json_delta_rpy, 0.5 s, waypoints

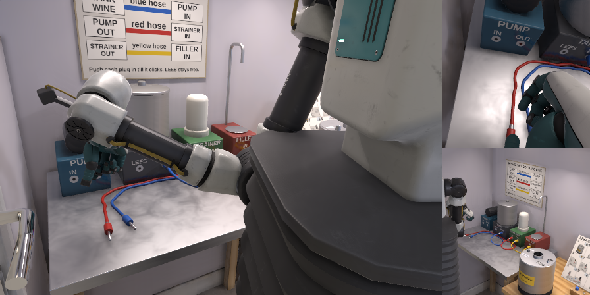R 446 -286 125, 23 23 -94, 4 -97 -23, 20, tips 16 23 106, 17 72 108, 6 43 74, -10 41 66, -21 39 60. Base. Camera 234 284 433, -11 -93 -35, -99 9 6

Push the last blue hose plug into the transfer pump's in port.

{"arm": {"position": {"x": -10.6, "y": -10.5, "z": -10.4}, "rotation": {"roll": -2.7, "pitch": -1.1, "yaw": 28.3}, "thumb": {"thumb_x": 0.0, "thumb_y": -0.1, "thumb_z": 0.0}, "index": {"index_x": -0.5, "index_y": 0.2, "index_z": 0.1}, "middle": {"middle_x": 0.0, "middle_y": 0.0, "middle_z": 0.1}, "little": {"little_x": 0.3, "little_y": -0.1, "little_z": 0.1}}, "base": {"forward": -0.1, "left": 0.0, "turn_left": 0.0}}
